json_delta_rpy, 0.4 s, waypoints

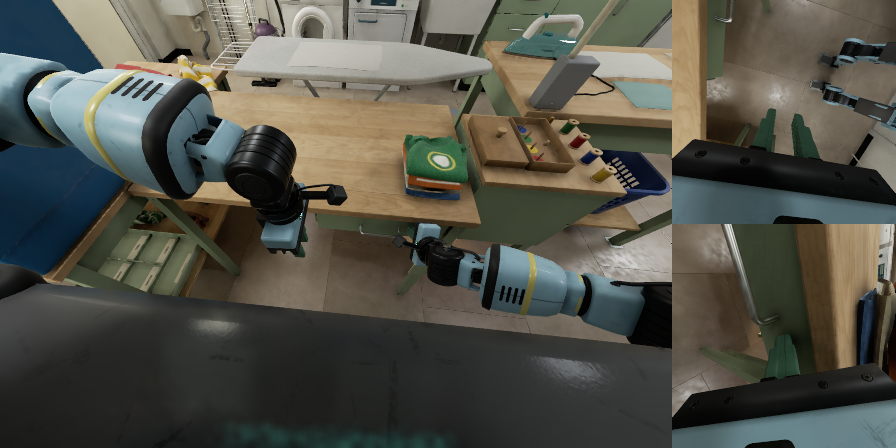R 546 -189 736, 78 11 -61, 62 0 79, 0. L 369 97 927, 0 -9 -100, -100 -1 0, 24. Base. Head 6 57. Camera 171 7 1325, 54 5 -84, 10 -100 0

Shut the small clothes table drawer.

{"right": {"position": {"x": 4.0, "y": 0.3, "z": 1.0}}, "left": {"position": {"x": 0.1, "y": -0.5, "z": -0.2}, "rotation": {"roll": 0.3, "pitch": -0.6, "yaw": 0.0}}}
